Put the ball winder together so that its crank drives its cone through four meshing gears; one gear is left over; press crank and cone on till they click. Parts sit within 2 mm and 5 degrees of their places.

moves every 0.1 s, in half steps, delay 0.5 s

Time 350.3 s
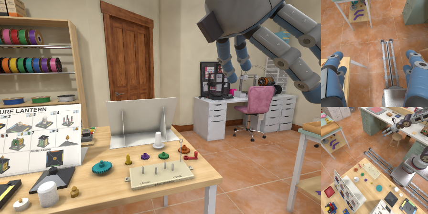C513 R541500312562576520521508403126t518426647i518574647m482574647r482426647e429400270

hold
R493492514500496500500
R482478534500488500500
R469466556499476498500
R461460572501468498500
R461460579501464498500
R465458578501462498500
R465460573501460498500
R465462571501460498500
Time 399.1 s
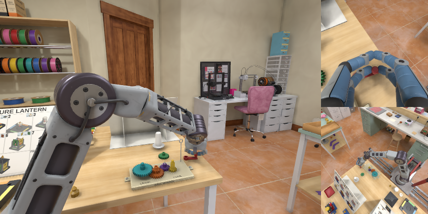C513 R540593426519571568596500473000t518494645i518504645m482513645r482488645e458511332

R512452515499492498500
R518454530500490500500
R517464547500488500500
R508478556500488500500
R491498558500486500500
R474512552502486499500
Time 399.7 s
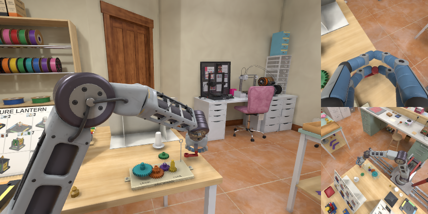C513 R541588426518571568597500475000t518494645i518504645m482513645r482488645e457511332

R465530540502488499500
R468542527500490500500
R479548516500494500500
R491544504500496500500
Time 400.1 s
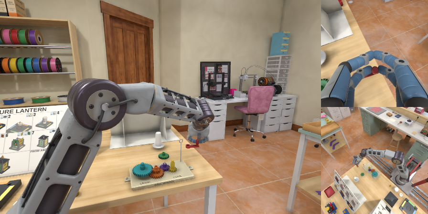C513 R543581436512571569599500484000t518494645i518504645m482513645r482488645e462515336

R496528499
hold
hold
hold
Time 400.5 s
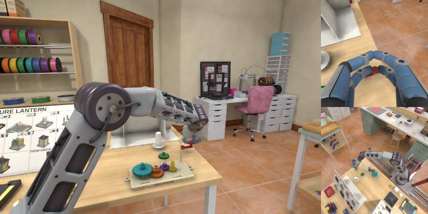C513 R536588444506571570600500492000t518494645i518504645m482513645r482488645e463517341

Rt500516490i500475484m500474486r500526486
R501498502t500504496i500491493m500487494r500513494
Rt500490501i500510500m500502500r500497500
R500496500t500486502i500517502m500507501r500491501
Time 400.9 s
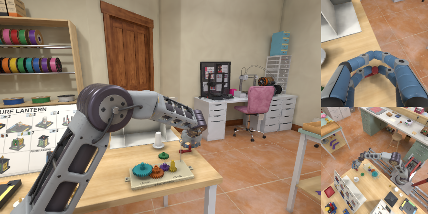C513 R536593444505571570600500493000t518494645i518504645m482513645r482488645e464518343

R502480499m500508501r500490501
R502464499t500493501
R502472499m500502500r500498500
R500490500
Rr500501500
hold
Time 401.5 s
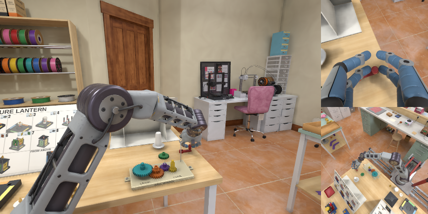C513 R536592445505571570600500493015t518483646i518515646m482518646r482483646e464518343

hold
R500498500
Re499510496
Re497520495
Re497528495
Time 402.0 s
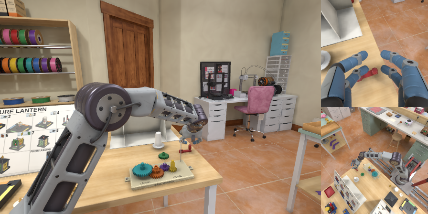C513 R536588445505571570600500493025t518479647i518521647m482521646r482479646e463517342

Re496532493
Re496536493
Re498538492
Re498536492
Re498534494
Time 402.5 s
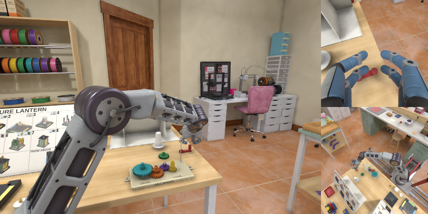C513 R536588445505571570600500493025t518479647i518521647m482521646r482479646e463519341

Re500530494
R500502500e501524496
Re501516498
hold
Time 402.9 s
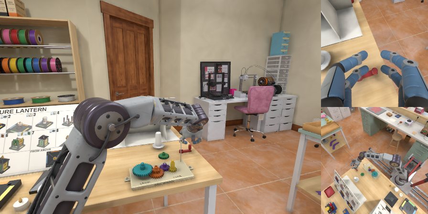C513 R536587444505571570600500493026t518479647i518521647m482521646r482479646e462527340

hold
hold
R494492500500516500500t500497500i500504500m500503500r500497500
R485482500499532502500
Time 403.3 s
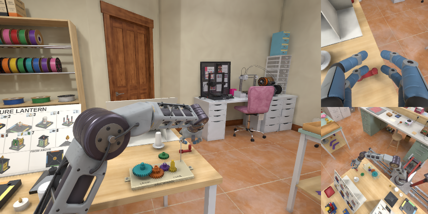C513 R536588444505571570600500493026t518479647i518521647m482521646r482479646e462533339

R479480499499538502500
R482488501496538501500t500499500
R481492499496538501500
R481496497496538501500
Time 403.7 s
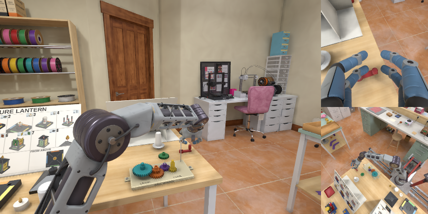C513 R536588444506571570600500492026t518479647i518521647m482521646r482479646e462534338

R481500497498540501500
R481506499498540501500
R481512499497538503500
R483516498497538503500
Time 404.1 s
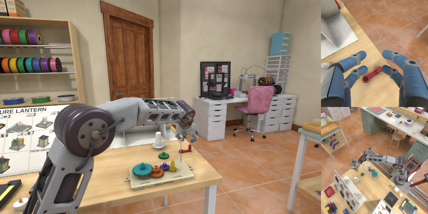C513 R533584444523573565594501466032t518476647i518524647m482524646r482476646e454530336

R482520496496540501500
R484520496496538501500
R491514498498524501500
hold
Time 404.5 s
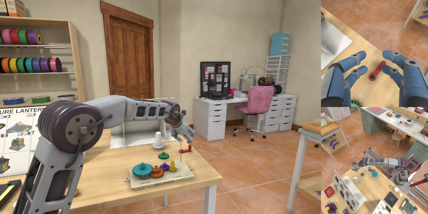C513 R529585443540574555580501441033t518476647i518525647m482524646r482476646e447527335

hold
hold
R502510493
R503522489
